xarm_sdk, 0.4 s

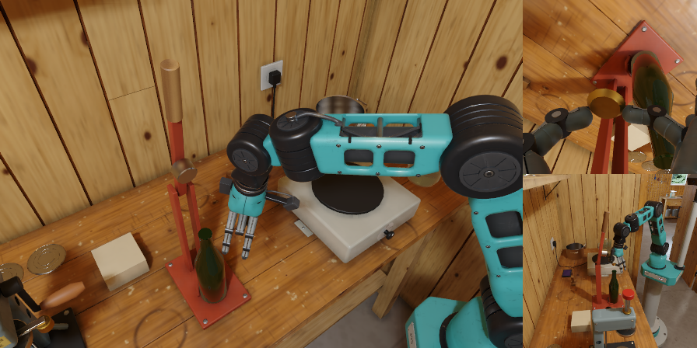R 537 -87 231, 12 -11 -99, 5 99 -11, 22, tips 0 -21 108, 19 73 118, 0 16 109, -19 73 118. Camera 436 374 818, 11 -71 -69, -99 -16 2
arm.set_servo_cartesian([537.5, -87.1, 231.4, -173.7, 7.3, 178.1])
arm.set_gripper_position(180)
arm.move_thumb(0.0, -21.2, 107.5)
arm.move_index(19.3, 73.4, 118.1)
arm.move_middle(0.0, 16.0, 108.9)
arm.move_ring(-19.3, 73.1, 118.0)

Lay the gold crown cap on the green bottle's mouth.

arm.set_servo_cartesian([597.3, -42.6, 259.7, -173.9, 10.4, 177.5])
arm.set_gripper_position(63)
arm.move_thumb(0.0, -18.6, 106.3)
arm.move_index(19.3, 73.0, 118.2)
arm.move_middle(0.0, 11.7, 107.1)
arm.move_ring(-19.3, 73.3, 118.2)
